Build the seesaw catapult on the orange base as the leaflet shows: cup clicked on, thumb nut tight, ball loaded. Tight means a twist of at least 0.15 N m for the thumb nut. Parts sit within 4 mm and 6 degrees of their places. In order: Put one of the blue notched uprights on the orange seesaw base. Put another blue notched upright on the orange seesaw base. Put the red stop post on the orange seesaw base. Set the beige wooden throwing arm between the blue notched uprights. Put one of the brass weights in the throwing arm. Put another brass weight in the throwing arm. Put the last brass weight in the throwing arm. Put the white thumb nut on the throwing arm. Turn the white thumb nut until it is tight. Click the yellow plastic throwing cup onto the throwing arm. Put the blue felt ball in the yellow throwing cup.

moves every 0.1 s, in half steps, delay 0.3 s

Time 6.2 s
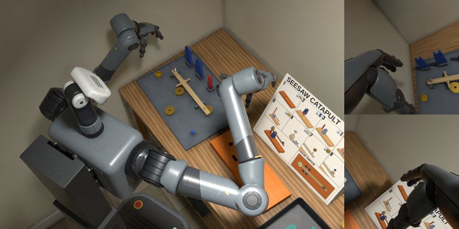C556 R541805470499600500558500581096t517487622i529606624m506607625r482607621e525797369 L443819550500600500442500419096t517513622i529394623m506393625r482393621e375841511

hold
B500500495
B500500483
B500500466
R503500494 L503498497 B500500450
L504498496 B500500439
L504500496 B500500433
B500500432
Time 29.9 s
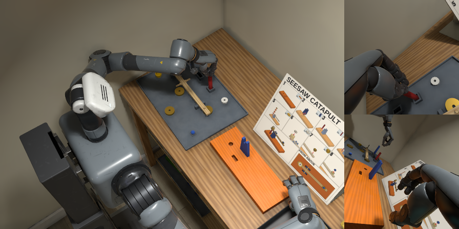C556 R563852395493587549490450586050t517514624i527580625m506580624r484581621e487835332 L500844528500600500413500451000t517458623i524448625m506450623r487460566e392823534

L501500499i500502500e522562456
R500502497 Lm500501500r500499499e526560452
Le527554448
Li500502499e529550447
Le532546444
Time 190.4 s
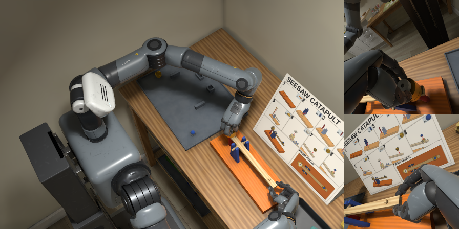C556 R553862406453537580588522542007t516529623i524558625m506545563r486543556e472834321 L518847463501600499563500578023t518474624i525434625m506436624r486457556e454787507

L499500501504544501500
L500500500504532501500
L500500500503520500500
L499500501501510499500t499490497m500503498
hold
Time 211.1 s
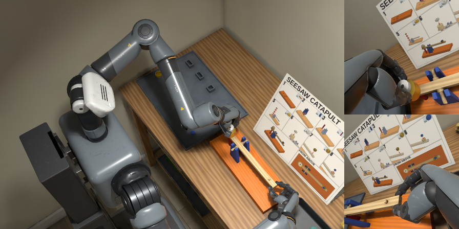C556 R553862406453537580588522542007t517528623i524558625m506545563r486543556e472834321 L518847463500600500432500427024t517475624i525434625m506434624r487460566e448767513

Lr500500497
Lr500500497
Lr500500497
L500500500500504500500
L500500500500508500500r500499497
L499500501500516500500
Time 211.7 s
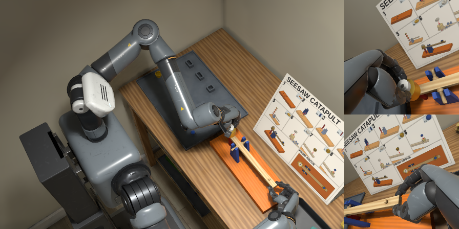C556 R553862406453537580588522542007t517528623i524558625m506545563r486543556e471834321 L517847463500600500432500427022t517473623i525434624m506435625r487460561e448767513

L500500500500524500500
L500500500500528500500t500487497r500499499
L500500500500532500500
L499500501500534500500
L499500501500534500500e479494521
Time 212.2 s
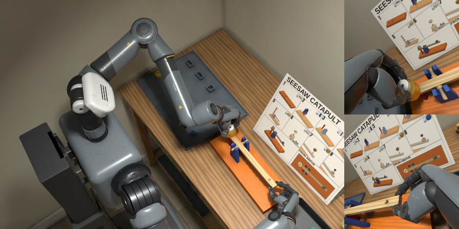C556 R553862406453537580588522542007t517528623i524558625m506545563r486543556e471834321 L518847463500600500424500436022t517473623i525434624m506435625r487459557e446767515

L500500500500534500500
L500500500500534500500t501486497i500506499m500508497r500499500
L500500500499534499500t501485496m500509497
L499500501497534500500
L499500501499534501500e481494513
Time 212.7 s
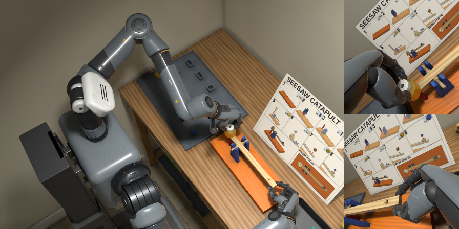C556 R553862406453537580588522542007t517528623i524558625m506545563r486543556e471834321 L518847463499600501407500463022t517473623i525434624m506435625r487458557e441766520

L500500500500532500500
L501500501500532500500
L501500501500534500500
L500500500500530500500
L500500500499526501500
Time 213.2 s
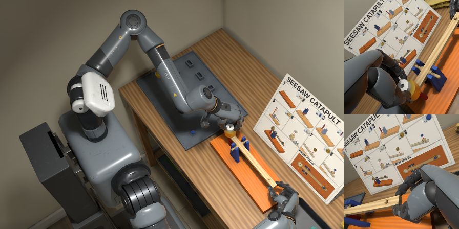C556 R553862406453537580588522542007t517528623i524558625m506545563r486543556e471834321 L517847463500600501400500495022t517473623i525434625m506435625r486457557e435765524

L500500500499518501500
L500500500499510499500
hold
L499500501500502500500
hold
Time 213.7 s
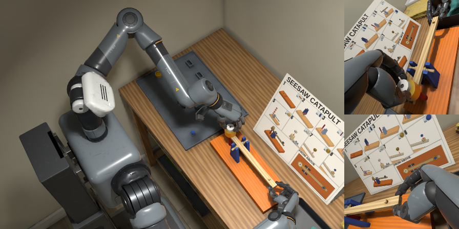C556 R553862406453537580588522542007t517528623i524558625m506545563r486543556e471834321 L518847463499600501402499521022t517473624i525434625m506435625r486457557e433764526

hold
L500500500500504500500e501492496
L500500500500510500500
L500500500500522500500
L500500500500532500500
